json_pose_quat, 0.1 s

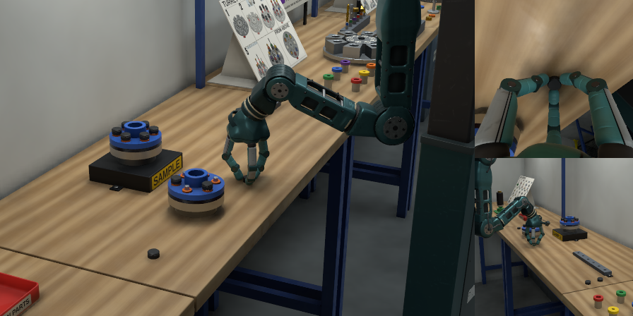R 324 161 15, 0 0 -100, -95 -30 0, 22, tips 0 -18 152, 17 10 152, -17 10 152. Base. Camera -645 1513 760, 55 -74 -39, -80 -60 1
{"arm": {"position": [0.324, 0.161, 0.015], "rotation": [0.000, -0.807, 0.590, -0.001], "gripper": 0.022, "thumb": [0.000, -0.018, 0.152], "index": [0.017, 0.010, 0.152], "middle": [-0.017, 0.010, 0.152]}, "base": [0.000, 0.000, 0.000]}

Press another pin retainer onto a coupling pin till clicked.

{"arm": {"position": [0.323, 0.161, 0.015], "gripper": 0.006, "thumb": [0.000, -0.016, 0.152], "index": [0.014, 0.008, 0.151], "middle": [-0.014, 0.008, 0.151]}}
